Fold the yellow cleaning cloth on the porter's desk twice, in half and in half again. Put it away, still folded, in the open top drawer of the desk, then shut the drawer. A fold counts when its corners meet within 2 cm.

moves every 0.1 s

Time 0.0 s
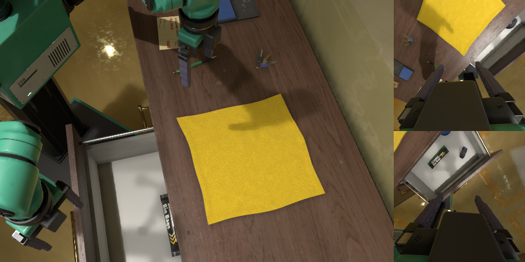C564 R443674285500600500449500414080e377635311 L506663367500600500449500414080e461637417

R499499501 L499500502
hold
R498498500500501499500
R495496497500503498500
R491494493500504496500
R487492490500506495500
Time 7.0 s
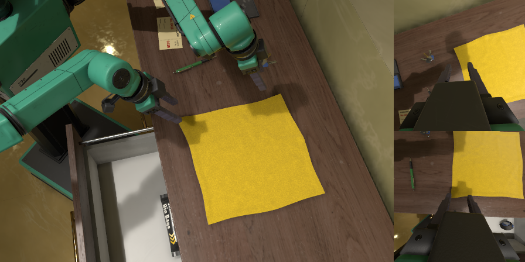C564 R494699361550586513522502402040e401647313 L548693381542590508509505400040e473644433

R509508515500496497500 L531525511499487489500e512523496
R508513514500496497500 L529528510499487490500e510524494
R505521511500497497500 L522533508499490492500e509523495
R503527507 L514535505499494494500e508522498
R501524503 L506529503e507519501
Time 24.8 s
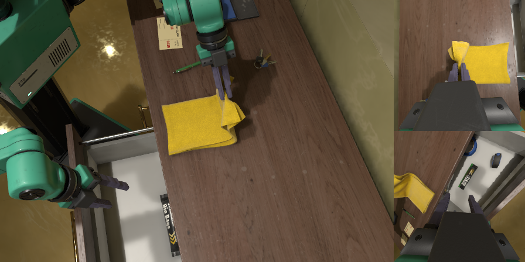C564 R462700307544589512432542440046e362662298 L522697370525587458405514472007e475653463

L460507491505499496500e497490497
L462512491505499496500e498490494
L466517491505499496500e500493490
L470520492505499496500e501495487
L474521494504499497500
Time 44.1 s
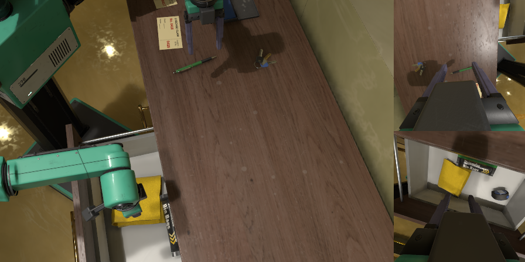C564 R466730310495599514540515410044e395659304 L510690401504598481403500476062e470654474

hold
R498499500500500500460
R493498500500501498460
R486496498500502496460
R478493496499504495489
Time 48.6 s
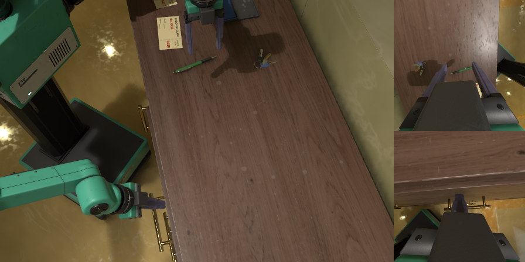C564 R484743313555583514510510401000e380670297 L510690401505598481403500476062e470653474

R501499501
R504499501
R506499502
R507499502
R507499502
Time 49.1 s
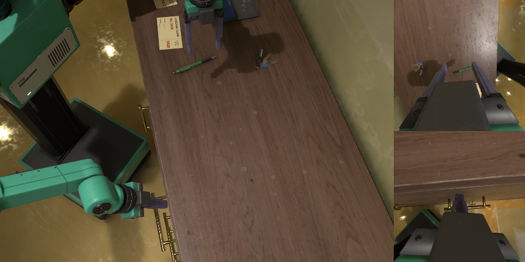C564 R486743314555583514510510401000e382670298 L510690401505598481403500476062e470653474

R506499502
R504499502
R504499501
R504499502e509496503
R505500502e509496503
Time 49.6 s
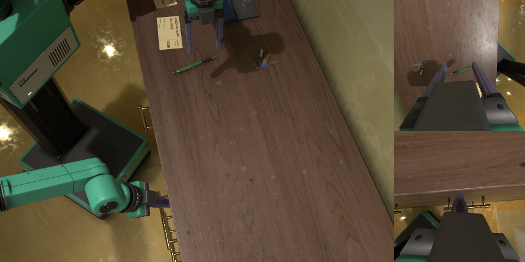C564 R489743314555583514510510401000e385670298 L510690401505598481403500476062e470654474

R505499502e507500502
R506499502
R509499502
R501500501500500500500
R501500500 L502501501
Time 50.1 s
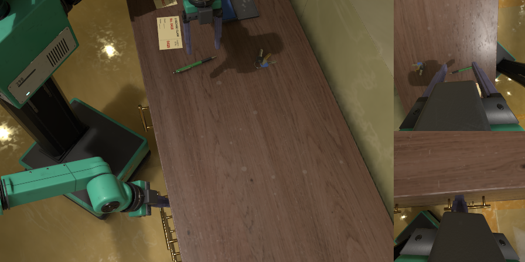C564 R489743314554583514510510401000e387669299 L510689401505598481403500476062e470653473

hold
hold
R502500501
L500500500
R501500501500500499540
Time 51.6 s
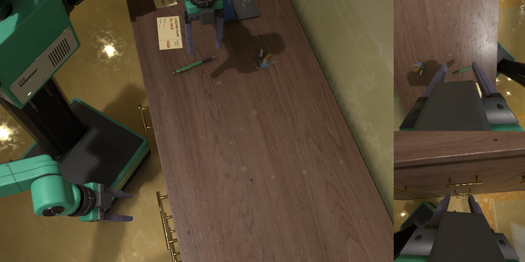C564 R463729308551585512509509401045e358670297 L510690401504598481403500476062e470653474

R490492498500499502500
hold
R499499500500500501500
hold
L499499501
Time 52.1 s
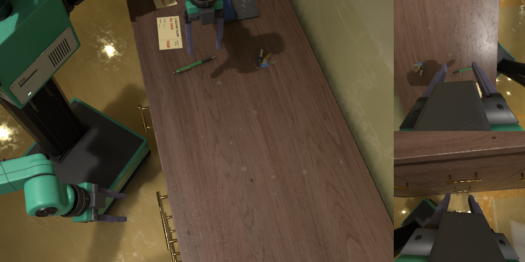C564 R461727307550586512509509401045e356670297 L510690401504598481403500476062e470653474

hold
hold
hold
hold
hold
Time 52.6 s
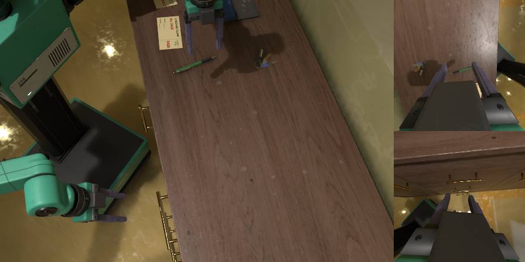C564 R461727307550586512509509401045e356670297 L510690401505598481403500476062e470653474

hold
hold
hold
hold
hold
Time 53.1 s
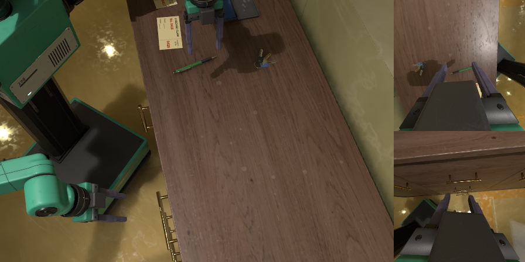C564 R461727307550586512509509401045e356670297 L510690401505598481403500476062e470653474

done
